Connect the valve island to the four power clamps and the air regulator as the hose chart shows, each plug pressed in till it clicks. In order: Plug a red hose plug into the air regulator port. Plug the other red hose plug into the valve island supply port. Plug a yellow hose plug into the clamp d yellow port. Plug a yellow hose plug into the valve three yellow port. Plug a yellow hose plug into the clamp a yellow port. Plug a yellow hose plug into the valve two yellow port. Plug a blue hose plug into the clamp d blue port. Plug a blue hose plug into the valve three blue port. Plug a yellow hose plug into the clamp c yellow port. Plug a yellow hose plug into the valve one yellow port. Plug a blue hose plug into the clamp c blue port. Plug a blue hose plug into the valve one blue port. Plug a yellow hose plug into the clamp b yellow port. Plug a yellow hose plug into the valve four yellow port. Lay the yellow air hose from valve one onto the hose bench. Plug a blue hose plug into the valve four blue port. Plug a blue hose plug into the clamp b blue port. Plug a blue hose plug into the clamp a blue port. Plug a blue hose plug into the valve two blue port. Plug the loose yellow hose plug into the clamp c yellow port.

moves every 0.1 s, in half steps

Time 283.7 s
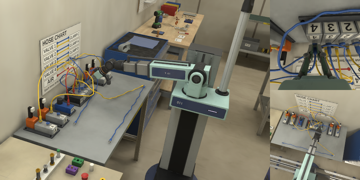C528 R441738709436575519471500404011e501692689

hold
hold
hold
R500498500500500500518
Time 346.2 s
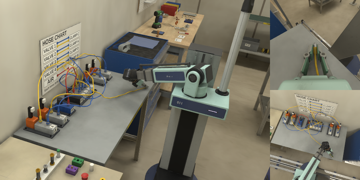C528 R547754748568557547557500418011e528713708

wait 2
R500496500
R500488500
R496468502498500504500
R488436502494502508500
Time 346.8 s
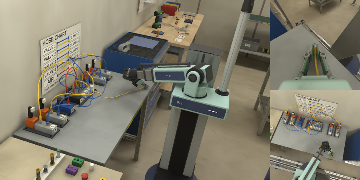C528 R547752748567557547557500418011e528711708

R472408507489502516500
R450386512481502527500
R431386516475502537500
R415394519469502545500
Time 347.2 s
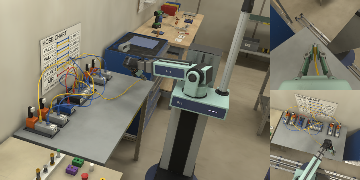C528 R540736749559570540556500417011e526692712

R407410519468502547500
R399422519468502549500
R393432518468502551500
R389440518468504551500
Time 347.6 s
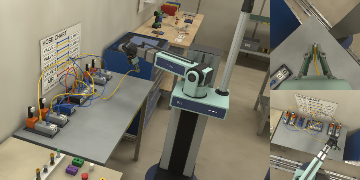C528 R524722752538590524554500416011e522671723

R385448518468504551500
R381454518468504551500
R375462518468504553500
R370470516468504553500
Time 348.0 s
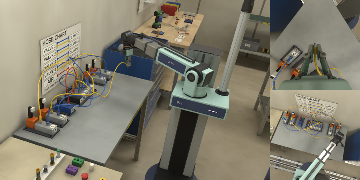C528 R505713755510599506553500415011e517659735

R364480517468504553500
R360490515468504553500
R354502513470504553500
R350518509470506553500
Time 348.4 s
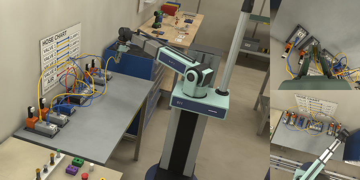C528 R482711757481597488551500414011e511658747

R350536501472506551500
R354556491474506547500
R371570482477506539500
R393582476483504529500
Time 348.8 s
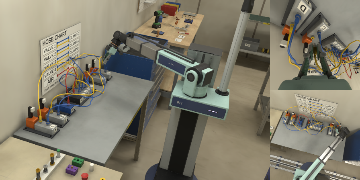C528 R458718757456586475549500413011e501669754

R421580477489504520500
R447572480
R470554487
R486534492
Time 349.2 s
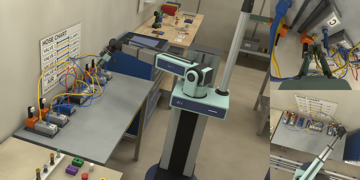C528 R447730753448581472547500412011e496682753

R494518496
hold
hold
hold
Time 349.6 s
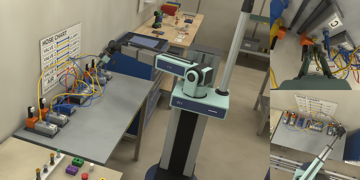C528 R447732753448581472547500412011e495684752

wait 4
R500502500
R500504500
R498510500502500498500
R498516500502500496500
R498520500504500494500
